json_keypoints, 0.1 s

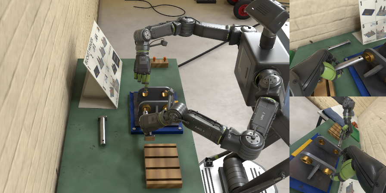R 560 13 998, -1 1 -100, -1 100 1, 41, tips 15 8 124, 15 85 126, 6 43 74, -10 40 66, -21 40 59. L 557 253 940, 1 -46 -89, -100 -1 0, 9, tips 17 -29 124, 15 -62 125, 7 -45 63, -10 -43 56, -22 -41 51. Base. Camera 646 1501 2072, -4 -79 -61, -100 3 3
{"right": {"points": [561.2, 10.9, 1117.6, 560.6, -18.1, 997.2, 560.0, 43.3, 998.1], "thumb": [15.3, 7.9, 124.4], "index": [15.2, 85.0, 125.7], "middle": [6.2, 43.5, 74.3], "ring": [-9.8, 40.0, 66.3], "little": [-21.2, 39.5, 59.3]}, "left": {"points": [555.5, 308.1, 1046.7, 542.1, 252.7, 940.1, 571.4, 253.1, 940.2], "thumb": [17.1, -29.4, 124.4], "index": [15.3, -62.4, 125.4], "middle": [6.7, -45.0, 62.6], "ring": [-10.1, -43.1, 55.9], "little": [-21.6, -41.5, 51.2]}, "base": [0.0, 0.0, 0.000]}

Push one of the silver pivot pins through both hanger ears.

{"right": {"points": [560.7, 12.3, 1117.4, 560.0, -16.7, 997.1, 559.5, 44.4, 997.9], "thumb": [15.2, 8.0, 124.4], "index": [15.3, 84.8, 125.6], "middle": [6.0, 43.7, 73.9], "ring": [-9.9, 40.0, 66.0], "little": [-21.8, 39.7, 58.8]}, "left": {"points": [555.6, 310.0, 1049.1, 547.0, 254.4, 942.6, 567.0, 254.7, 942.7], "thumb": [19.8, -55.2, 114.5], "index": [19.9, -37.7, 115.5], "middle": [6.7, -45.1, 62.6], "ring": [-10.3, -43.5, 55.7], "little": [-21.1, -41.4, 51.2]}, "base": [0.0, -0.1, 0.000]}
